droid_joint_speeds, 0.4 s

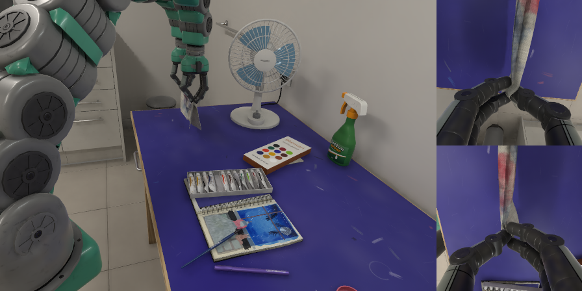R joints -13 17 -4 14 5 25 48, 696 -4 146, 0 0 -100, 87 -50 0, 0, tips 0 -7 146, 12 4 147, -12 4 146. L joints -13 22 5 6 -4 30 -27, 801 145 133, 1 0 -100, -86 51 -1, 0, tips 0 8 146, 12 -4 147, -12 -4 147. Camera -11 -615 498, 71 50 -50, 60 -80 7

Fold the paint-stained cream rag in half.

[-0.01, 0.00, 0.00, 0.01, 0.00, -0.01, 0.00, 1.00, 0.000, 0.000, 0.000, 0.000, 0.000, 0.000, 0.000, 0.000, 0.000, 0.00, -0.01, 0.00, 0.02, -0.01, -0.02, 0.00, 1.00, 0.000, 0.000, 0.000, 0.000, 0.000, 0.000, 0.000, 0.000, 0.000]
